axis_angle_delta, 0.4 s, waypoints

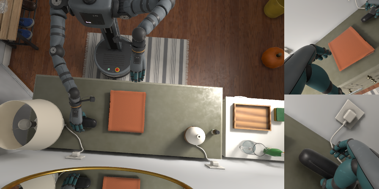R 724 -26 32, 34 9 -94, 94 -1 34, 67, tips 15 6 124, 21 88 125, 4 87 125, -12 89 122, -27 89 109. L 418 269 246, 0 0 -100, -100 0 0, 96, tips 15 12 123, 21 -106 124, 4 -106 125, -13 -107 122, -28 -104 102. Camera 697 312 1259, -14 1 -99, -7 100 2

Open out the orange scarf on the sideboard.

right position: -0.2 0.0 0.7; rotation: 0.01 -1.00 0.01 0.9; gripper: 8.7; thumb: 0.0 -1.2 0.0; index: 0.0 1.2 0.0; middle: 0.0 1.2 0.0; ring: 0.0 1.2 0.0; little: 0.0 1.0 -0.4
left position: 0.0 0.0 0.0; rotation: 0.74 -0.66 0.13 0.1
